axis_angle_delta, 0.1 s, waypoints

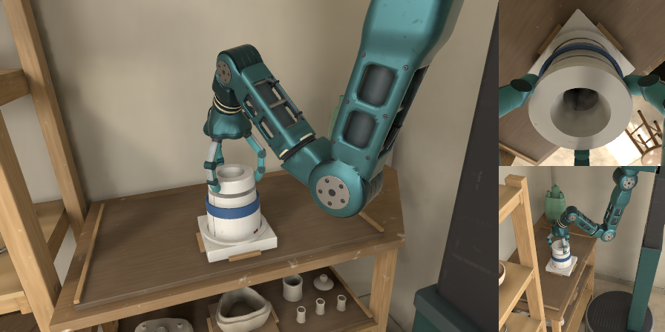R 393 157 169, -1 0 -100, -98 -17 1, 94, tips 0 -57 153, 47 27 152, -48 28 153. Base. Camera -229 316 449, 88 -28 -38, -33 -94 -5

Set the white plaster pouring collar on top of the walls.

position: 0.0 0.0 -1.0; rotation: 0.45 -0.84 0.31 0.1; gripper: 8.0; thumb: 0.0 2.5 -0.4; index: -3.3 -1.8 -0.8; middle: 3.3 -1.9 -0.8
base: 0.1 0.0 0.0
